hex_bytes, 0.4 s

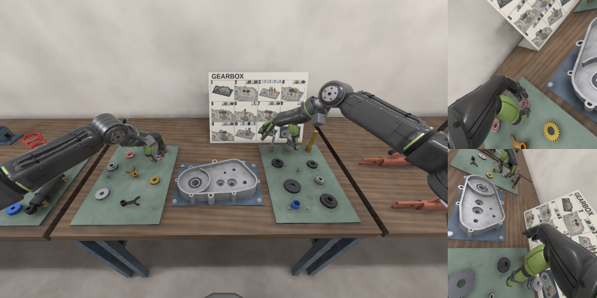R 195 413 479, 0 100 0, -87 0 49, 96, tips 15 -12 123, 21 106 124, 4 106 125, -13 107 122, -28 104 102. L -245 474 465, 0 100 0, -33 0 -94, 20, tips 15 -28 124, 24 -63 126, 6 -64 125, -10 -43 56, -22 -42 51. Base. Head 0 43. Camera 536, 0 68 73, 100 0 0

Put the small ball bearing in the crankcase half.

800800800800800800000800800800800800800800800800800800800800800800A00816746800800800F04800800800800800800800800800800800800800800800800800800800800
